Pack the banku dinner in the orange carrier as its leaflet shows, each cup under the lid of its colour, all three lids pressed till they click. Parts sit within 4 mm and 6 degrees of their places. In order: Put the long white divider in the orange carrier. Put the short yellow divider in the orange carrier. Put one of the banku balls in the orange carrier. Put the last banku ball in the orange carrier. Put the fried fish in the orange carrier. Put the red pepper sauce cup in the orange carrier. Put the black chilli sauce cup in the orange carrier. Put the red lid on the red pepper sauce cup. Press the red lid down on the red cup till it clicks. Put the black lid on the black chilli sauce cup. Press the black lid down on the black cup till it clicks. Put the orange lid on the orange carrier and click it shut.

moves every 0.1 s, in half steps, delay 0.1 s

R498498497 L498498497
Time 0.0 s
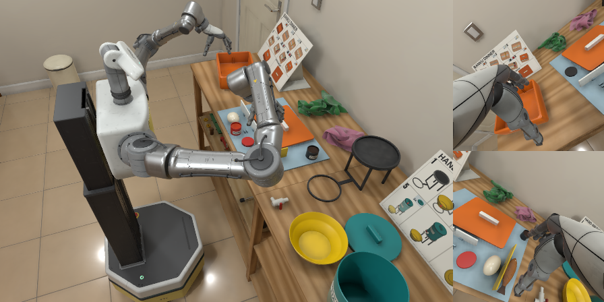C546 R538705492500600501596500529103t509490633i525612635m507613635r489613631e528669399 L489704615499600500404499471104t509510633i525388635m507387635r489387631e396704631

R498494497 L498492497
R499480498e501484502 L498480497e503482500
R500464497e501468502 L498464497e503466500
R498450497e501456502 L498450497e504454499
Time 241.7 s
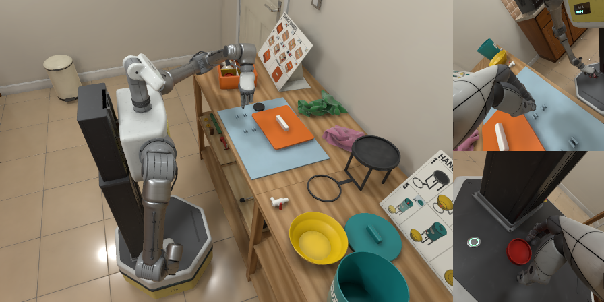C546 R423911450498600500448499585068t512509634i526593635m507593636r489543571e433792381 L521732548501600497494503600000t518455635i520444636m507453575r489456567e467725626

R484498492500478500500 Lt500499500i499500500m500500499r500499499
R494500492498482501500 Lt501496499i500502500m500500503r500500503
R504500492498488501500 Lt501491497i501508497m500500503r500500503
R505500493500488500500 Lt501490497i501510497m500500501r500500501
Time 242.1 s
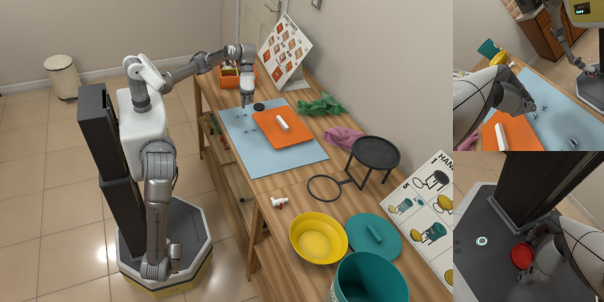C546 R420910449499600500436499577068t512509634i526593635m507593636r489543571e438792381 L521732548501600497494503600000t517456635i518443636m507453574r489456565e467725626

R505500493500486500500 Lt502487496i502512496m500500497r500499498
R509500493500478500500 Lt501488496r500500497
R514500489500472500500 Lt501492497i501508497m500500497r500499498
R519500485500472500500 Lt501494498i500506498m499500500r499500500
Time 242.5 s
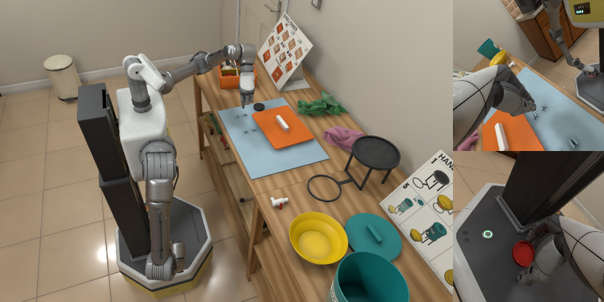C546 R422910447499600500427499569068t512509634i526593635m507593636r489543571e443793381 L521732548501600497494503600000t517455635i519444636m507453573r489455565e467725626

R522500486500474503500 Lt501491497i501508497m500500502r500500502
R526500485500478503500 Lt501488496i502512496m500499500r500500501
R529498482500480500500 Lt501488496m500499498r500500498
R532500480500482500500 Lt501489496r500499497
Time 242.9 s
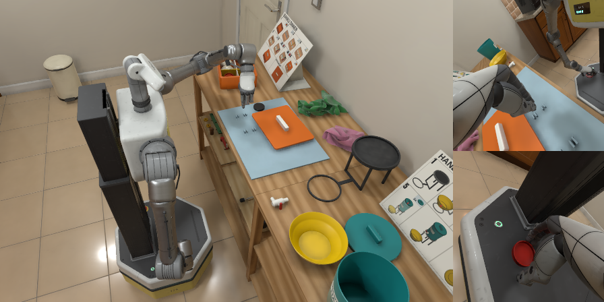C546 R427910444498600500415499553068t512509634i526593635m507593636r489543571e451793382 L521732548501600497494503600000t517455635i518444636m507453573r489455566e467725626

R536502482500486500500 Lt501492497i501508497r500500499
R538500483498490501500 Lt501493498i501506498m500501501r500500501
R538498483499490498500 Lt501498499i500499500m500501504r500501503
R538498483499492498500 Li500499500m500501505r500501505
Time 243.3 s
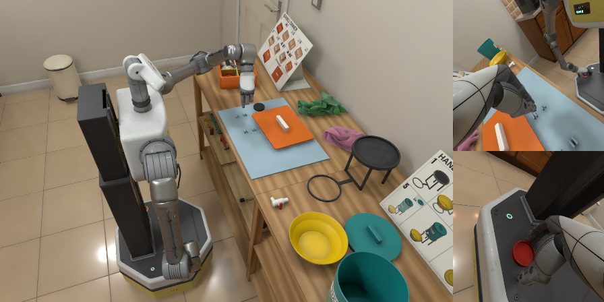C546 R434910440498600500410498543069t512509634i526594635m507594636r489543571e457793382 L521732548501600497494503600000t517457635i518446635m507452572r489455564e467725626

R539498485500494500500 Lt501496499m500500505r500501505
R539500485500494500500 Lt501495499i499500500m500500504r500501504
R539502485500494500500
R536502484500496500500 Lt501496499m500500502
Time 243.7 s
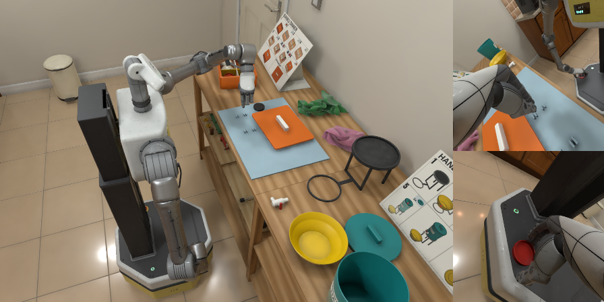C546 R443910436498600500408499538069t512509634i526594635m507594636r489543571e462791382 L521732548501600497494503600000t517458635i518446635m507453578r489456569e467725626

R532500485500496500500i500499500 Lt502488496i502510497m500500499r500500499
R529500488 Lt502487496i502511496m500500496r500500497
R528500491499498498500 Lt501490497i501507497r500500497
R522500493499498498500 Lt501497499i500499500m500500498r500499498
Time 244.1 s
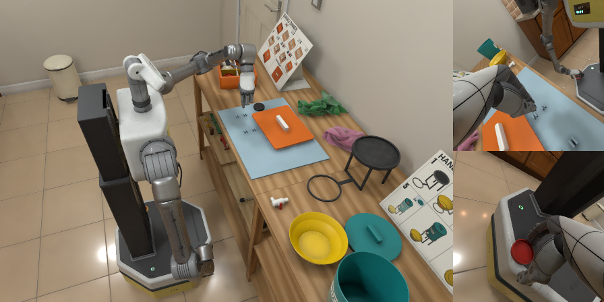C546 R450910433498600500407498536069t512509634i526594635m507594636r489543571e466791382 L521732548501600497494503600000t517457635i518446635m507453577r489457569e467725626

R518500494i500498501 Lt501497499m500500502r500500501
R512500496 Lm500500503r500500503
R508502497i500497500 Lm500500503
R503502498 Lm500500502r500500502
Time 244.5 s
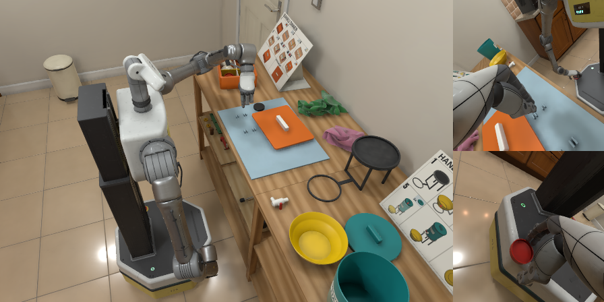C546 R454910432498600499406498535069t512509634i526594636m507594636r489543571e467790382 L521732548501600497494503600000t517459635i519446635m507453577r489457569e467725626

hold
Ri500497500 Lm500500501r500500501
hold
hold
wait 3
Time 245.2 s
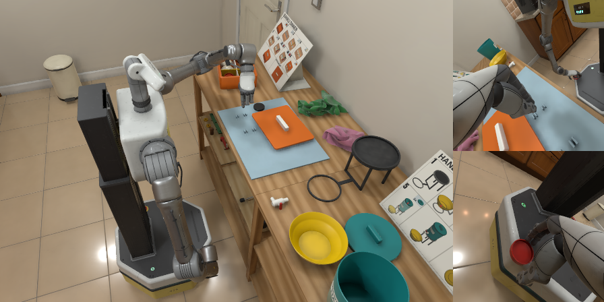C546 R454910432498600499406499535068t512509634i526593635m507594636r489543571e468790382 L521732548501600497494503600000t517459635i519446635m507453580r489456571e467725626

R497498500499498498500
R494494499498500497500
R489496496500512497500
R485498494502526499500
R486500495501534502500i500501500
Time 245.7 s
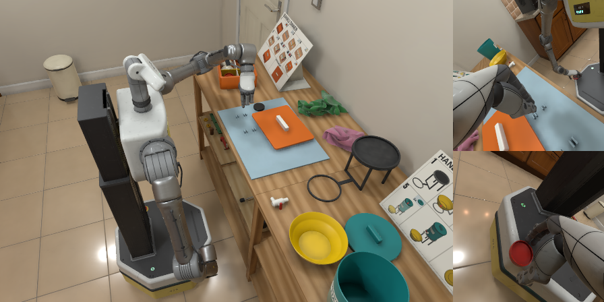C546 R453910431500600499407500538068t512509634i526591635m507594636r489543571e467789381 L521732548501600497494503600000t517459635i519446635m507453580r489456571e467725626

R492500499502536503500i500502500
R497502500504536505500
R499504498505536506500
R499506498508534507500
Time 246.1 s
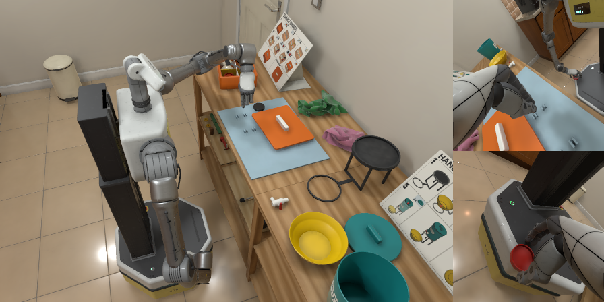C546 R451910431497600500420497560068t512509634i526593635m507594636r489543571e458789377 L521732548501600497494503600000t517459635i519446635m507453580r489456571e467725626

R497506500509530505500
R498506501508522504500
R499506498505516503500
hold
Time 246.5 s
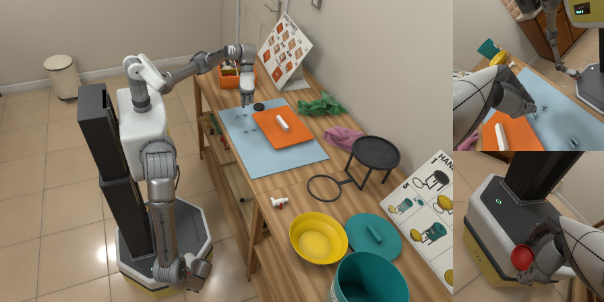C546 R451911431492599507436489576068t512509634i526593635m507594636r489543571e450790378 L521732548501600497494503600000t517459635i519446635m507453580r489456571e467725626

hold
hold
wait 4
Rt500503500i500497500m500497500
Rt501505500i500495500m500495500
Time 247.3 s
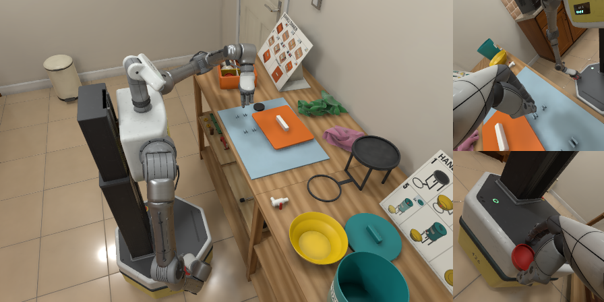C546 R451912431492599509439488578068t512509634i526593635m507594636r489543571e448791378 L521732548501600497494503600000t517459635i519446635m507453580r489456571e467725626

Ri500495500m500495500
Rt501504500i500495500m500495500
Rt501504500i500495500m500494500
Rt501504500i500495500m500494500
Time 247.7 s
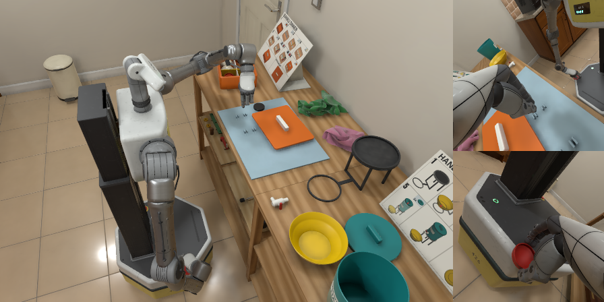C546 R451912431492599509438488578056t513514634i526587635m507587636r489543571e448791378 L521732548501600497494503600000t517459635i519446635m507453580r489456571e467725626

Rt500499500i499500500m500494500
Rt500504500i500499500m500499499r500500499
R500500500t500507500i500498500m500499499r500500497
Rr500500497
Rt500507499i500497499m500497499r500500497
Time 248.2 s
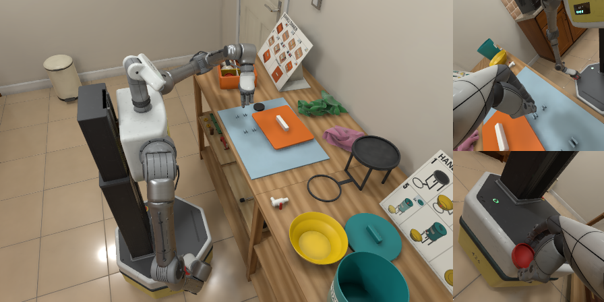C546 R451912431492599508438488578054t513515634i526585636m507585635r489543569e448791378 L521732548501600497494503600000t517459635i519446635m507453580r489456571e467725626

Rt500506499r500500497
Rr500500497
Rt500506500r500501497
hold
hold
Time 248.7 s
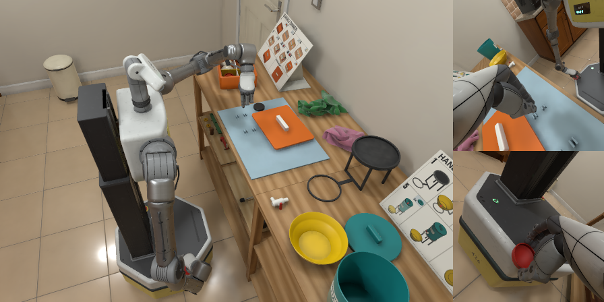C546 R451912431492599509438488578054t513515634i526585635m507584635r489544565e448791378 L521732548501600497494503600000t517459635i519446635m507453580r489456571e467725626

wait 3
R502500499
R502498496
R505498491
R509498485
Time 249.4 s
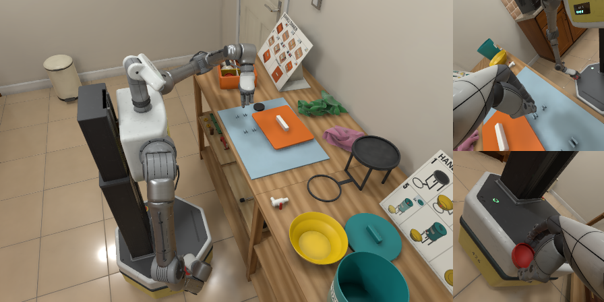C546 R451912431492599508438488578054t513515634i526585635m507585635r489544564e449791378 L521732548501600497494503600000t517459635i519446635m507453580r489456571e467725626

R512498483
R512498483
R512500483
R512502486501500502500
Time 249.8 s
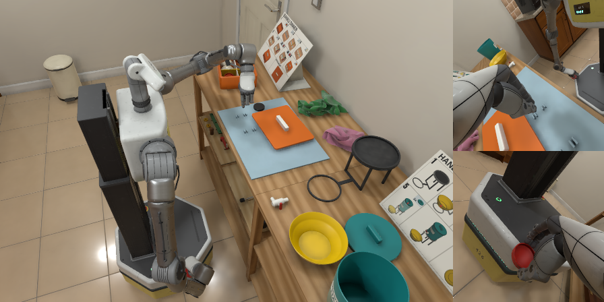C546 R454912427492599509439488578054t513515634i526585635m507585635r489544564e450790377 L521732548501600497494503600000t517459635i519446635m507453580r489456571e467725626

R509502488505500503500
R505502493507500505500
R502502496508500507500
R502504499509500508500
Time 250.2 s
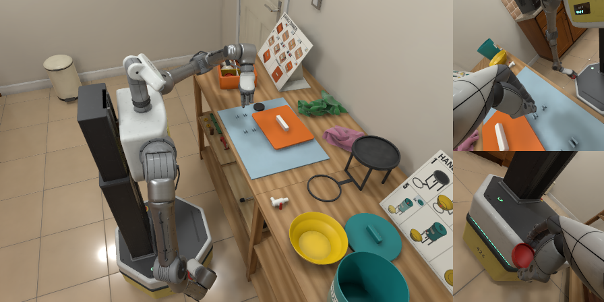C546 R456912425488599513439483577054t513515634i526585635m507585635r489544564e451791379 L521732548501600497494503600000t517459635i519446635m507453580r489456571e467725626

R502506499511500507500
R502504499511500507500
R502504499509500508500
R500504500508500507500
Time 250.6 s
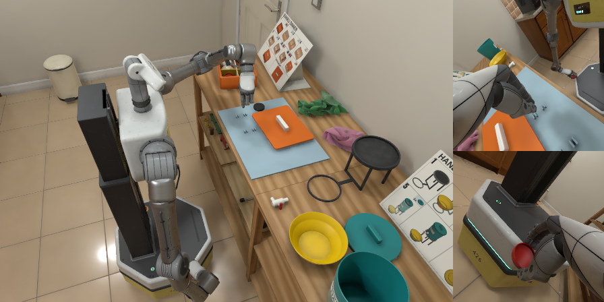C546 R456913425483596520440473576054t513515634i526585635m507584635r489544564e452794383 L521732548501600497494503600000t517459635i519446635m507453580r489456571e467725626

R500504500
hold
hold
hold
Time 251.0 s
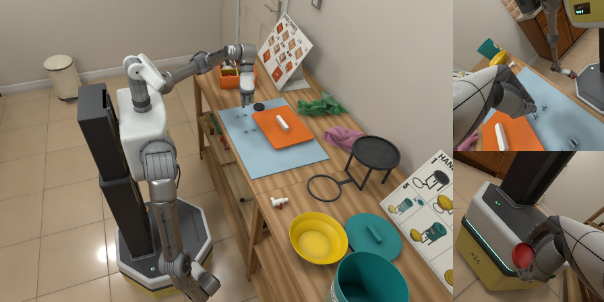C546 R456913425481595523441470575053t513515634i526585635m507584635r489544564e454795386 L521732548501600497494503600000t517459635i519446635m507453580r489456571e467725626

hold
hold
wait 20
R498502501502500503500
R498504501505500506500
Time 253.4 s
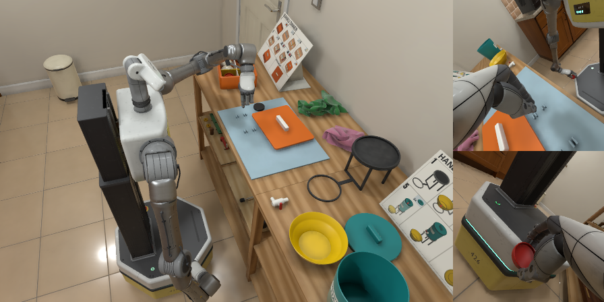C546 R456913425481595523441470575053t513515634i526585635m507584635r489544564e454795386 L521732548501600497494503600000t517458635i519446635m507453580r489456571e467725626

R498506501507500505500
R500504500507500505500
R498502501504500505500
hold
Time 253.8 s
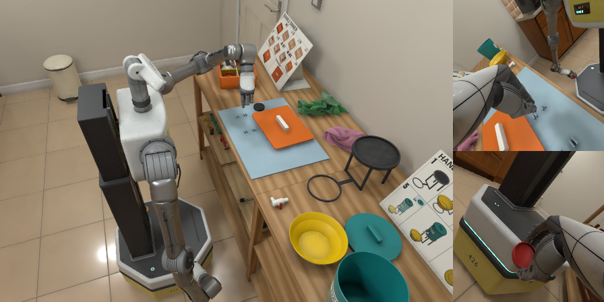C546 R456914425477593528443464573053t513515634i526585635m507584635r489544564e456798392 L521732548501600497494503600000t517458635i519446635m507453580r489456571e467725626

hold
hold
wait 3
R498494501498498497500
R497486502492498493500
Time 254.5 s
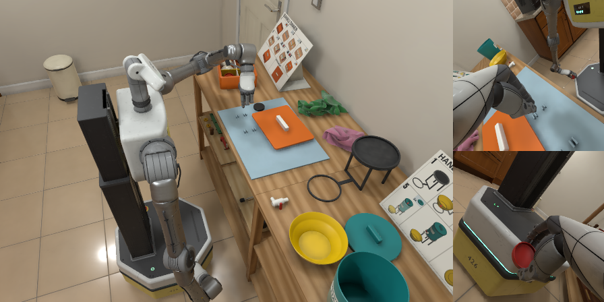C546 R456914425476593528443463573053t513515634i526585635m507584635r489544564e457798393 L521732548501600497494503600000t517458635i519446635m507453580r489456571e467725626

R494476505486500488500
R489470509485500487500
R484472515485500487500
R480480523486502488500
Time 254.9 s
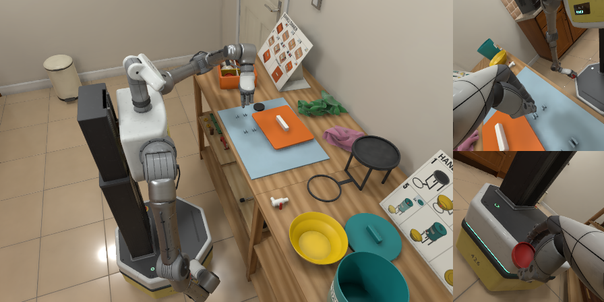C546 R455910426482597519440474576053t513515634i526585635m507584635r489544564e452792380 L521732548501600497494503600000t517458635i519446635m507453580r489456571e467725626

R477484529489502489500
R474486528489500489500
R477488526490500490500
R483490521492500493500
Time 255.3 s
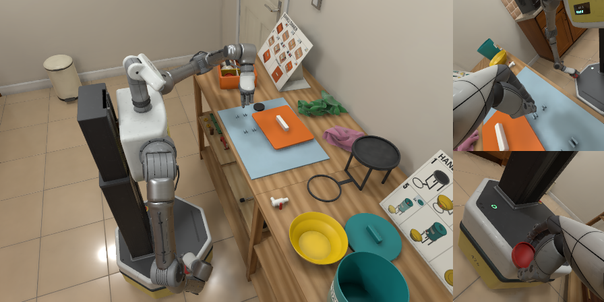C546 R451906431491599508438488578053t513515634i526585635m507584635r489544564e449787373 L521732548501600497494503600000t517458635i519446635m507453580r489456571e467725626

R490494513496500495500
R497498505
hold
R498500501501500502500
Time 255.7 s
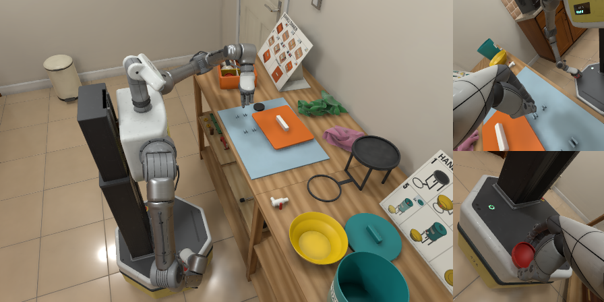C546 R449905434495600504438493578053t513515634i526585635m507584635r489544564e449786372 L521732548501600497494503600000t517458635i519446635m507453580r489456571e467725626

hold
R500498500
hold
hold
hold
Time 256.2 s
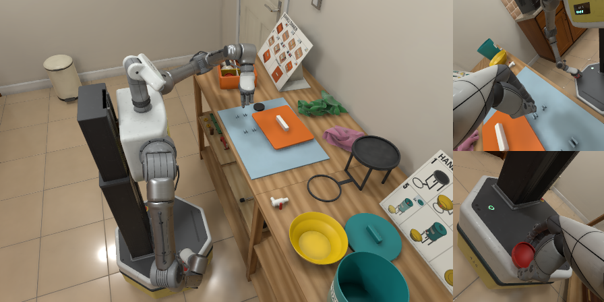C546 R449905434494600505438493578053t513515634i526585635m507584635r489544564e449786372 L521732548501600497494503600000t517458635i519446635m507453580r489456571e467725626

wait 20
L497500500
R500494500e494496502
R500488500e494490502 Le497496500
R497482500e498484501 Le496494501
R498478501e500478500 Le494494499
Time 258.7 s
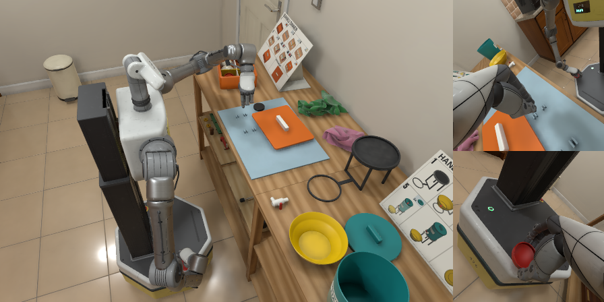C546 R449904434494600505438493578053t513515634i526585635m507584635r489544564e448785372 L521732548501600497494503600000t517458635i519446635m507453580r489456571e467724626

R500474500e500474500 Le493492501
R500470500e501470502 L497500500e492490499
R499466498e501466502 Le490488500
R500462500e500462503 Le490486500
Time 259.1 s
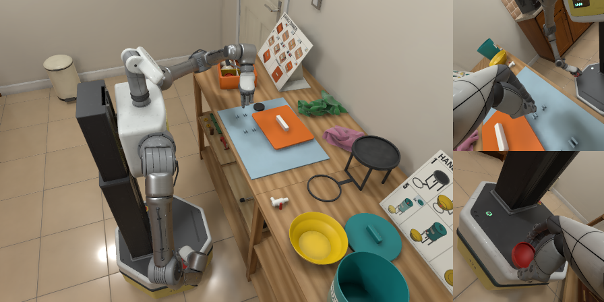C546 R449897434494600505438493578053t513515634i526585635m507584635r489544564e449780372 L521732548501600497494503600000t517458635i519446635m507453580r489456571e465722626

R498460501e498460501 Le489486499
R498458501e500458500 Le489486499
R500456500e502458499 Le489484499
R500456500e502456499 Lt501495499e489484499
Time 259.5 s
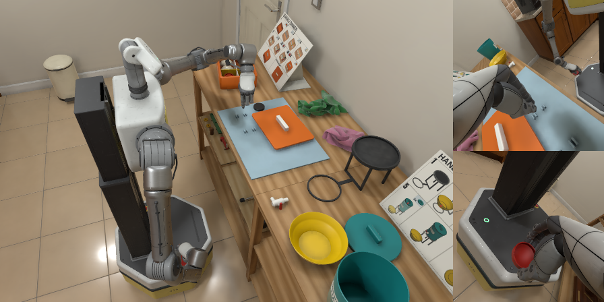C546 R449889434494600505438493578053t513515634i526585635m507584635r489544564e448771372 L521732548501600497494503600000t517458635i519445635m507453580r489456571e463719626

R499456498e502456499 Le488484497
R499456498e500458500 Lt501496499e488482497
R500458500e500458500 Le488482497
R498460501e500460503 Le488482497
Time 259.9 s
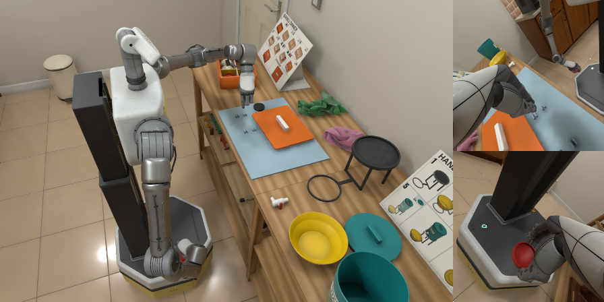C546 R449879434494600505438493578053t513515634i526585635m507584635r489544564e448762372 L521732548501600497494503600000t517458635i518445635m507453580r489456571e460715625

R498464501e501464504 Le489482496
R500468500e501468502 Le490484497
R500470500e500472500 Le492488496
R500474500e500476500 Le493490498
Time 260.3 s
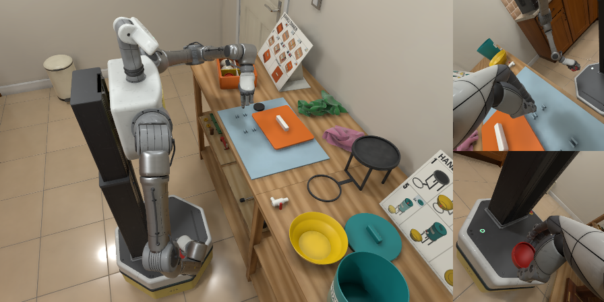C546 R449872434494600505438493578053t513515634i526585635m507584635r489544564e448754373 L521732548501600497494503600000t517458635i518445635m507453580r489456571e458711625

R497480500e500480500 L498496501e496490498
R498486501e503486500 Lt501496499e496494498
R500490500e502492499 Li500501500
Re502496499
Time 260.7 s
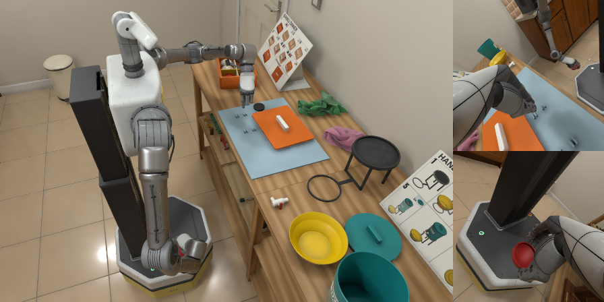C546 R449868434494600505438493578053t513515634i526585635m507584635r489544564e448750373 L521732548501600497494503600000t517458635i518445635m507453580r489456571e457710625

Lt501488496i501509497m500500499r500500499
Lt502485495i502513495m500500496r500500497
Lt502486495r500500497
Lt501486495m500500497r500500497
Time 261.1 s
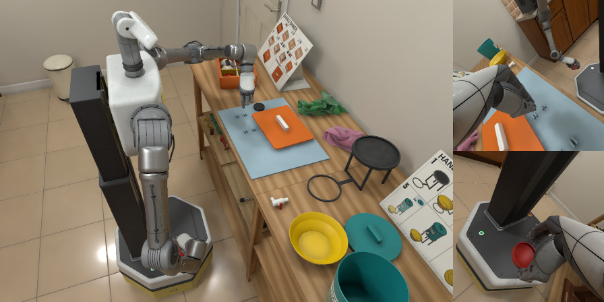C546 R449868434494600505438493578053t513515634i526585635m507584635r489544564e448749373 L521732548501600497494503600000t517456635i518445636m507453577r489456569e457710624

Lt502485495i502514495m500500497r500500497
Lt501486495i501510497m500500497
Lt500495499i501500500m500501505
Lt496517503i500477504m499498528r500500501
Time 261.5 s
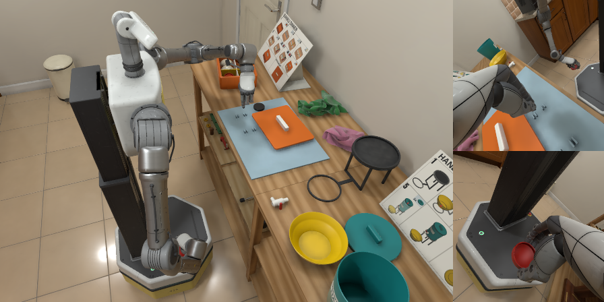C546 R449868434494600505438493578053t513515634i526585635m507584635r489544564e448749373 L521732548501600497494503600000t517456635i518445636m507453574r489456566e457709624

Lt493537502i502456502m499467555r500500503
Lt492547499i506451499m500439551r500500505
Lt495532497i505470497m501447527r500500504
Lt497520496i505486498
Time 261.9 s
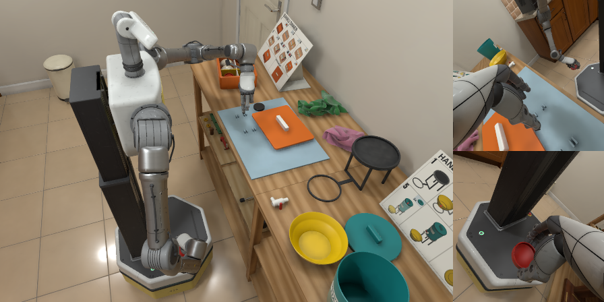C546 R449868434494600505438493578053t513515634i526585635m507584635r489544564e448749373 L521732548501600497494503600076t511497636i522399638m506409635r489457570e457709624

Li503492498m501486500r500500501
hold
hold
R509486505503500498500 L499496498498498501500t500497501i500501500m500504500
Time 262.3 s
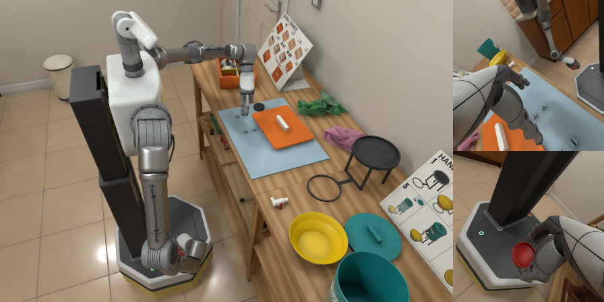C546 R449868434494600505438493578053t513515634i526585635m507584635r489544564e448749372 L521732548501600497494503600104t509509633i526389635m507388636r489457571e457709624

R524470511506500498500 L500492500495494504500t501494501i500504500m500509500
R540450519512502499500 L504488502490490510500t501491501i500507500m500511500
R552436528516502498500 L508484507488486514500t502490500i500505499m500510500
R558428536518500496500 L509480505487486515500t501492499i500504498m500504500
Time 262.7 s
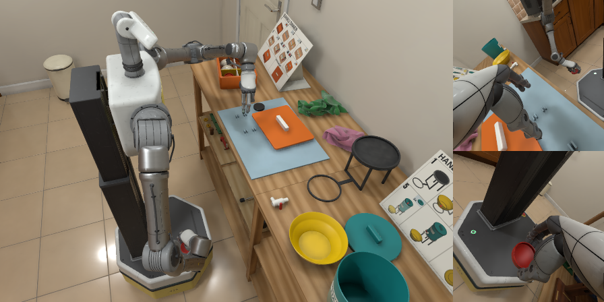C546 R455860437496599511439489578053t513515634i526585635m507584635r489544564e450747370 L522730548496600492489508599087t510501635i525397637m507398636r489457571e457709625

R561424539519500495500 L507480505484486515500t500499499i500500499m500503500
R558420538518498494500 L507480505484484515500t500498500i500503500
R555416538519496492500 L508480507485484517500t500497500i500501500
R554414536519496492500 L508480507485484517500t500493500i500503500m500502499r500500497
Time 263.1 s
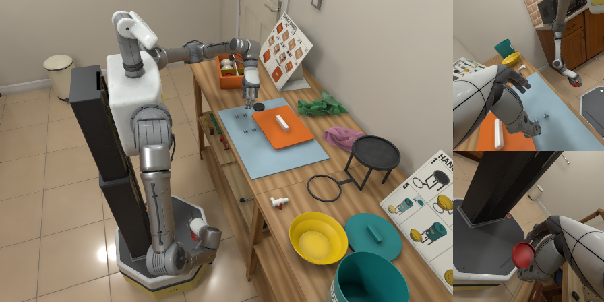C546 R469843446500597523437482576053t513515634i526585635m507584635r489544564e456742365 L523726549486597480476516596078t511496634i525401636m507403636r489457571e456709625

R551414536519494492500 L509480505485484517500t500499500i500501500m500501500r500500501
R548412536520492490500 L508482504485484517500t500502500i500502500r500500501
R542410534520490490500 L507482502485484517500
R537410532520488487500 L507482502485484517500
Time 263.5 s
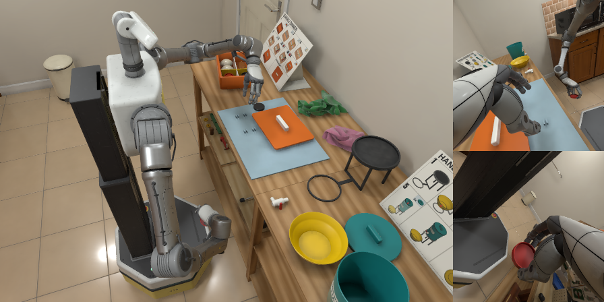C546 R480824454505593537432476569053t513515634i526585635m507584635r489544564e461736361 L525722549477591467462523590075t511494634i525403636m507404635r489457571e456709625

R536408533522488486500 L508484501484484515500
R535408531520486484500 L510486500484484515500
R530406532519484482500e521484494 L509484498485484517500
R523404530518484481500 L509484498485484517500
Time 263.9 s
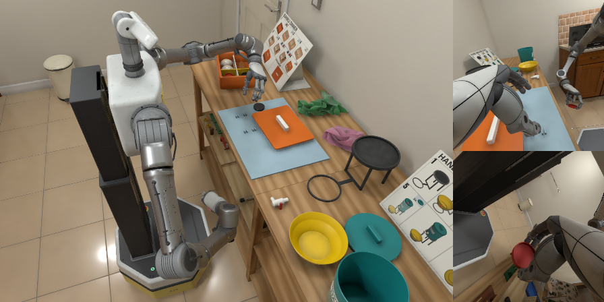C546 R488804461510586550423475558053t513515634i526585635m507584635r489544564e466731358 L527718548470584454449527581075t511495634i525403636m507404636r489457571e455711625

R517402528520482480500 L509486498485484517500
R517402528520480477500 L509488495484484515500
R515402529520478474500 L509488495484484515500
R511402527521476471500 L511488494485484517500
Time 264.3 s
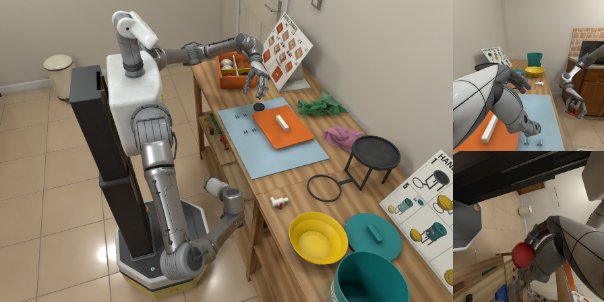C546 R492783468516576563412482544053t513515634i526585635m507584635r489544564e470726355 L530715547467574441436529571075t511495634i525403636m507404636r489457571e454712625

R505402526521476468500 L512490493485486517500
R503406526518476465500 L511490491484484515500
R500414526517476464500 L511490489484484515500
R500422523516476465500 L511492489485484517500
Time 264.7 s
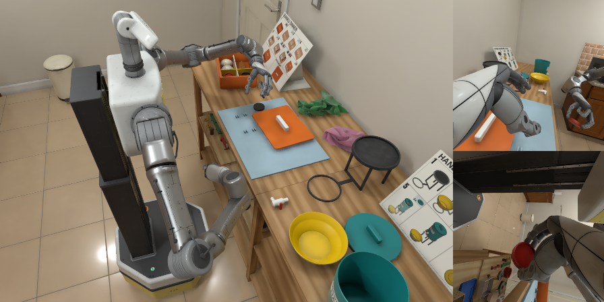C546 R494762474520562576403500526053t513515634i526585635m507584635r489544564e477720354 L533712545466562429425527560075t511495634i525403636m507404636r489457571e453714624

R499430521516476465500 L512494486485484517500
R500438520516478465500 L513494485485484517500
R499444518516480462500 L515496483484484515500
R502448519516480462500 L514496482484484515500
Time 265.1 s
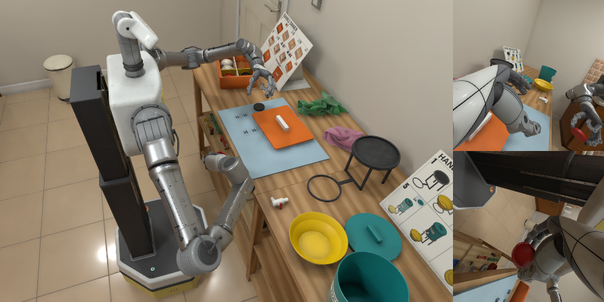C546 R495748479522548585404524511053t513515634i526585635m507584635r489544564e483717355 L536710541467549419415523548075t511495634i525403636m507404636r489457571e452717623

R504452522513482462500 L515496480485484517500
R507458522513484462500 L515496480485484517500
R510462523514484459500 L514496482484484515500
R513466523514484459500 L512496483485484514500
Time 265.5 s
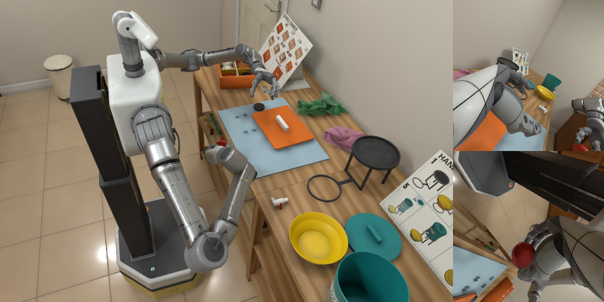C546 R497737484522532592414551502053t513515634i526585635m507584635r489544564e488716357 L540709537472535411408517535075t511495634i525403636m507404636r489457571e452719622

R517470525512488460500 L509496485489486511500
R520472525512490460500 L504496489493492508500
R523472526512490457500 L501496494497496505500
R528470529512492457500 L500498497
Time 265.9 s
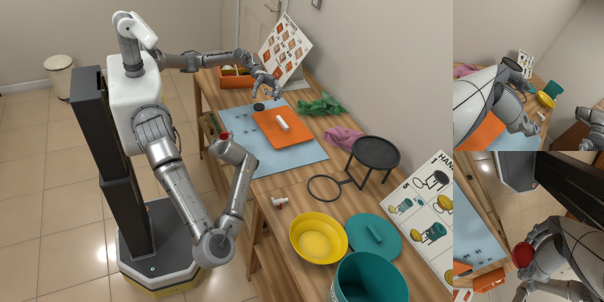C546 R501730490520517597434575501053t513515634i526585635m507584635r489544564e493716360 L543708534477527407404511527075t511495634i525403636m507404636r489457571e451721621

R536470533512494457500
R542474538512496457500
R548476539512498457500
R556476542512502457500
